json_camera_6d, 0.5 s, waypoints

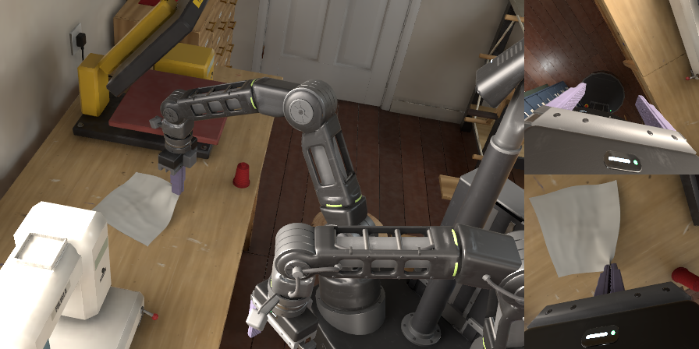R -221 36 1583, -10 74 66, 45 -56 69, 2. L 23 314 1054, -11 77 63, -59 -56 58, 110. Camera 1126, 11 -77 -63
{"right": {"position": [-0.221, 0.036, 1.583], "rotation": [-0.890, -0.363, 0.275, 0.445, -0.565, 0.695], "gripper": 0.002}, "left": {"position": [0.023, 0.314, 1.054], "rotation": [-0.797, 0.308, -0.519, -0.593, -0.561, 0.577], "gripper": 0.110}}

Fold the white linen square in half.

{"right": {"position": [-0.246, 0.051, 1.512], "rotation": [-0.891, -0.360, 0.277, 0.451, -0.624, 0.638], "gripper": 0.000}, "left": {"position": [0.023, 0.314, 1.054], "rotation": [-0.797, 0.308, -0.520, -0.593, -0.562, 0.577], "gripper": 0.110}}
